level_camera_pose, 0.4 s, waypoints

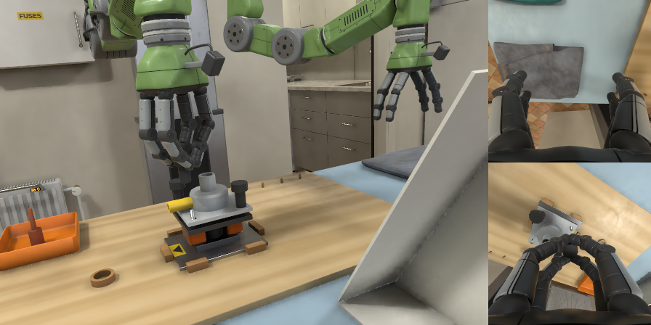R -96 112 494, -1 100 1, -62 1 -78, 0, tips 18 -5 146, 18 6 147, -18 7 146, -18 -4 147. L 366 127 836, 0 100 0, -91 0 -41, 126, tips 18 74 147, 18 -74 147, -18 -74 147, -18 74 147. Base. Camera 280, -2 25 97, 100 9 0
R476528374499600501438501422000t500500500i500500500m500500500r500500500 L591532459500600500409500459126t500500500i500500500m500500500r500500500 B500500500

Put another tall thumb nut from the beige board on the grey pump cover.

R477535371500600500449500414000t500509496i500485493m500487494r500514493
